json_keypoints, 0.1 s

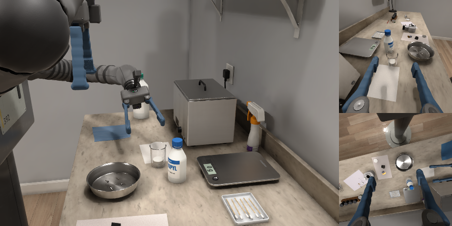R 319 -118 346, 0 0 -100, 0 100 0, 124. L 458 142 111, 21 -86 -46, -98 -18 -12, 102. Camera 433 -803 511, 10 93 -36, 99 -11 0
{"right": {"points": [319.3, -118.1, 466.3, 319.1, -189.7, 346.1, 319.3, -45.7, 346.5]}, "left": {"points": [432.1, 245.4, 166.5, 398.2, 131.3, 103.6, 517.4, 153.2, 118.2]}}

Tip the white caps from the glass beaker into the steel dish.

{"right": {"points": [319.2, -117.9, 466.3, 319.0, -189.7, 346.1, 319.1, -45.7, 346.4]}, "left": {"points": [425.9, 243.4, 146.9, 402.4, 121.9, 94.2, 518.8, 157.8, 100.5]}}
